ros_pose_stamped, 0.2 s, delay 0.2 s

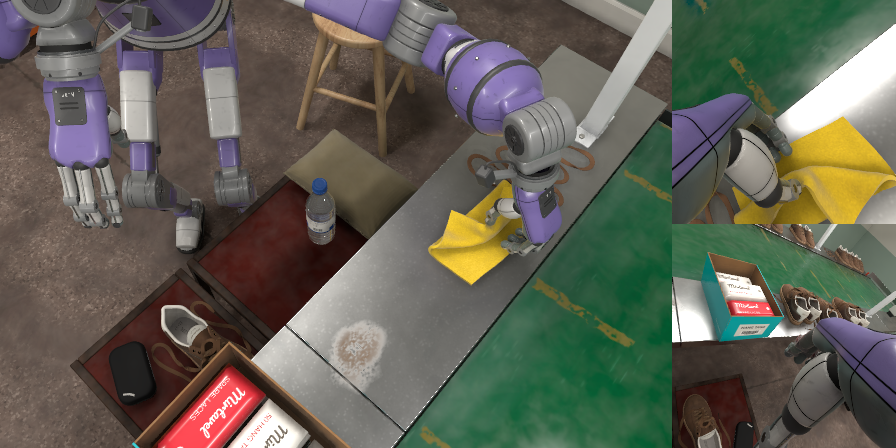R 485 57 602, 0 0 -100, 100 0 0, 96, tips 15 -12 123, 21 106 124, 4 106 125, -13 107 122. L 481 593 403, -29 -25 -92, -70 -60 38, 28, tips 15 -25 124, 21 -68 125, 4 -69 125, -12 -69 122. Camera 900 306 1204, -49 3 -87, 5 100 0
right_pose: {position: {x: 0.4854, y: 0.0573, z: 0.6015}, orientation: {x: 0.707, y: 0.707, z: 0.000, w: 0.000}}
right_gripper: {position: 0.0960}
right_thumb: {thumb_x: 0.0149, thumb_y: -0.0119, thumb_z: 0.1231}
right_index: {index_x: 0.0211, index_y: 0.1056, index_z: 0.1242}
right_middle: {middle_x: 0.0039, middle_y: 0.1062, middle_z: 0.1253}
right_ring: {ring_x: -0.0126, ring_y: 0.1067, ring_z: 0.1216}
left_pose: {position: {x: 0.4810, y: 0.5927, z: 0.4035}, orientation: {x: 0.892, y: -0.409, z: -0.080, w: 0.177}}
left_gripper: {position: 0.0283}
left_thumb: {thumb_x: 0.0150, thumb_y: -0.0250, thumb_z: 0.1239}
left_index: {index_x: 0.0211, index_y: -0.0680, index_z: 0.1249}
left_middle: {middle_x: 0.0039, middle_y: -0.0687, middle_z: 0.1250}
left_ring: {ring_x: -0.0121, ring_y: -0.0691, ring_z: 0.1218}

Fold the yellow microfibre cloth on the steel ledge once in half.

right_pose: {position: {x: 0.4853, y: 0.0573, z: 0.6016}, orientation: {x: 0.707, y: 0.707, z: 0.000, w: 0.000}}
left_pose: {position: {x: 0.4748, y: 0.5882, z: 0.4606}, orientation: {x: 0.901, y: -0.413, z: -0.056, w: 0.122}}
left_gripper: {position: 0.0287}
left_thumb: {thumb_x: 0.0151, thumb_y: -0.0248, thumb_z: 0.1239}
left_index: {index_x: 0.0212, index_y: -0.0680, index_z: 0.1249}
left_ring: {ring_x: -0.0121, ring_y: -0.0693, ring_z: 0.1219}
